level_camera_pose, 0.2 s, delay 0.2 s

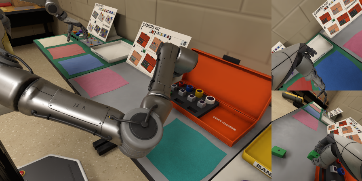R 115 486 707, 0 100 0, -43 0 90, 17, tips 16 33 134, 26 67 135, 7 66 136, -11 45 61. L -389 406 1229, 0 100 0, -85 0 -53, 104, tips 9 10 133, 25 -112 135, 6 -113 135, -11 -113 131. Base. Camera 585, 0 56 83, 100 0 0
R529622427500600500457500590017t500500500i500500500m500500500r500500500 L403601557500600500415500447104t500500500i500500500m500500500r500500500 B500500500

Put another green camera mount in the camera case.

R534622428501600500486500599003t500514496i499494498m499492497r500501500
